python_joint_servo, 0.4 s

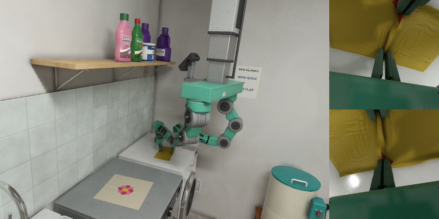R joints -16 -36 45 90 146 108 138, 370 -125 -2, 16 7 -98, 40 -92 0, 3. L joints -33 25 22 44 148 118 17, 459 -100 -1, -15 -7 -99, -40 92 0, 8. Torso joints 366. Base. Camera -526 1345 841, 55 -80 -25, -81 -58 8
right.servo_j([-0.281, -0.634, 0.789, 1.572, 2.557, 1.887, 2.405])
right.gripper.move(0.003)
left.servo_j([-0.571, 0.430, 0.390, 0.767, 2.588, 2.068, 0.293])
left.gripper.move(0.008)
torso.move(0.366)
base.move(0.000, 0.000, 0.000)

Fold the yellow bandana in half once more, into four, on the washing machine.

right.servo_j([-0.283, -0.636, 0.783, 1.570, 2.562, 1.880, 2.411])
right.gripper.move(0.004)
left.servo_j([-0.572, 0.428, 0.395, 0.766, 2.582, 2.083, 0.287])
left.gripper.move(0.005)
